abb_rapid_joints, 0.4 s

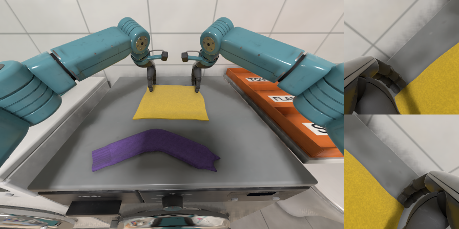R joints 123 17 -82 62 67 -78 46, 765 -107 23, -1 0 -100, 100 0 -1, 57, tips 15 11 124, 21 83 125, 4 83 125. L joints 124 12 -83 57 67 -77 45, 773 92 23, -1 0 -100, -100 -1 1, 57, tips 15 -11 124, 21 -83 126, 4 -83 125. Torso joints 55. Base. Head 0 40. Camera 282 0 259, 76 0 -65, 0 -100 0
T_ROB_R: MoveAbsJ [123.4,16.6,-82.1,62.4,67.2,-78.1,46.2], vmax, fine, tool0;
T_ROB_R: g_MoveTo 56.8;
T_ROB_R: Set_thumb [15.3,10.9,124.4];
T_ROB_R: Set_index [21.0,82.8,125.4];
T_ROB_R: Set_middle [4.2,82.5,125.3];
T_ROB_L: MoveAbsJ [123.8,12.5,-82.6,56.5,67.4,-77.3,45.3], vmax, fine, tool0;
T_ROB_L: g_MoveTo 56.6;
T_ROB_L: Set_thumb [15.0,-11.1,124.5];
T_ROB_L: Set_index [21.3,-82.6,125.5];
T_ROB_L: Set_middle [4.4,-82.8,125.5];
Set_torso [55.4];
Set_base [0.0,0.0,0.0];
Set_head [0.0,40.2];

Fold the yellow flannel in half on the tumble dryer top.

T_ROB_R: MoveAbsJ [123.2,16.7,-82.2,62.7,67.0,-78.0,46.5], vmax, fine, tool0;
T_ROB_R: g_MoveTo 56.9;
T_ROB_R: Set_thumb [15.4,10.9,124.4];
T_ROB_R: Set_index [20.8,83.0,125.4];
T_ROB_R: Set_middle [4.2,82.6,125.3];
T_ROB_L: MoveAbsJ [123.5,12.4,-82.6,56.4,67.4,-77.2,45.3], vmax, fine, tool0;
T_ROB_L: Set_thumb [14.9,-10.2,124.9];
T_ROB_L: Set_index [21.6,-82.5,125.5];
T_ROB_L: Set_middle [4.5,-82.6,125.0];
Set_base [0.0,0.1,0.0];
Set_head [0.1,40.1];
